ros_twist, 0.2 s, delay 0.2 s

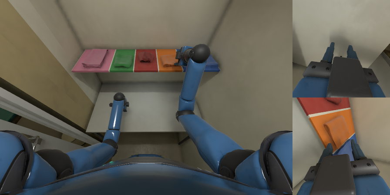R 667 -199 1336, 80 10 -59, 60 -13 79, 60. L 544 190 914, 18 0 -98, -98 -3 -18, 44. Base. Head 0 54. Camera 104 0 1694, 58 0 -81, 0 -100 0

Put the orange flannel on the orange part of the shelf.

right_twist: {linear: {x: -0.152, y: -0.003, z: -0.097}, angular: {x: -0.19, y: -0.17, z: -0.02}}
right_gripper: {position: 0.081}
left_twist: {linear: {x: -0.023, y: 0.020, z: 0.049}, angular: {x: 0.00, y: -0.08, z: 0.00}}
left_gripper: {position: 0.069}
cmd_vel: {linear: {x: 0.000, y: 0.000}, angular: {z: 0.00}}
head: {pan: 0.00, tilt: 0.00}
